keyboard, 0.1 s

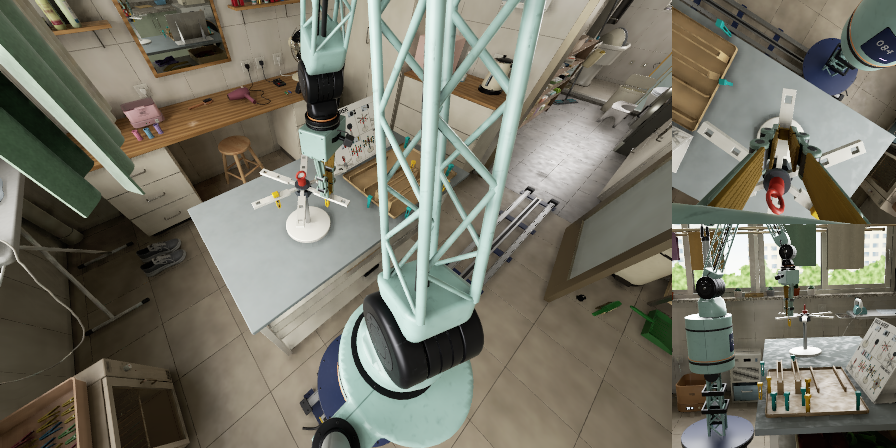R -32 539 571, 1 100 0, -47 1 -88, 19. Base. Camera 1643, 0 79 61, 100 0 0

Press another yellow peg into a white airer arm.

> x19
